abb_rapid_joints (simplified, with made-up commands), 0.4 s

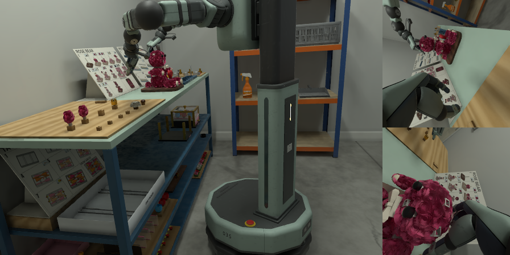R joints 105 -3 33 35 -1 -48 -78, 687 5 970, 24 -4 -97, 18 98 1, 60, tips 12 -10 103, 13 88 104, 5 36 63, -8 34 55. L joints 130 96 49 124 43 6 -127, 450 351 923, 40 21 -89, -60 80 -8, 18, tips 13 -18 105, 13 -61 105, 5 -36 62, -8 -34 55. Torso joints 713. Base. Camera -654 1120 1026, 66 -69 -28, -73 -68 -7
T_ROB_R: MoveAbsJ [104.6,-3.0,33.3,34.5,-1.4,-48.3,-77.9], v10, fine, tool0;
T_ROB_R: g_MoveTo 60.0;
T_ROB_R: Set_thumb [12.4,-10.3,103.3];
T_ROB_R: Set_index [12.6,88.5,104.0];
T_ROB_R: Set_middle [5.1,36.1,62.7];
T_ROB_R: Set_ring [-8.4,33.7,55.1];
T_ROB_L: MoveAbsJ [130.1,96.4,49.2,124.2,42.9,6.3,-126.6], v10, fine, tool0;
T_ROB_L: g_MoveTo 18.0;
T_ROB_L: Set_thumb [12.7,-18.1,104.6];
T_ROB_L: Set_index [12.9,-60.9,104.9];
T_ROB_L: Set_middle [5.0,-36.5,62.0];
T_ROB_L: Set_ring [-8.4,-33.7,55.1];
Set_torso [712.9];
Set_base [0.0,0.0,0.0];

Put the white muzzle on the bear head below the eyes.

T_ROB_R: MoveAbsJ [104.6,-3.0,33.3,34.4,-1.4,-48.4,-77.9], v10, fine, tool0;
T_ROB_R: g_MoveTo 59.7;
T_ROB_R: Set_thumb [12.3,-10.5,103.4];
T_ROB_R: Set_index [12.5,89.0,103.8];
T_ROB_R: Set_middle [5.1,36.0,62.8];
T_ROB_R: Set_ring [-8.5,33.8,54.5];
T_ROB_L: MoveAbsJ [129.3,107.3,57.4,118.3,61.1,-8.7,-134.4], v300, fine, tool0;
T_ROB_L: g_MoveTo 17.8;
T_ROB_L: Set_thumb [12.8,-18.1,104.6];
T_ROB_L: Set_index [12.8,-60.9,104.9];
T_ROB_L: Set_middle [5.0,-36.5,62.1];
T_ROB_L: Set_ring [-8.4,-33.9,55.1];
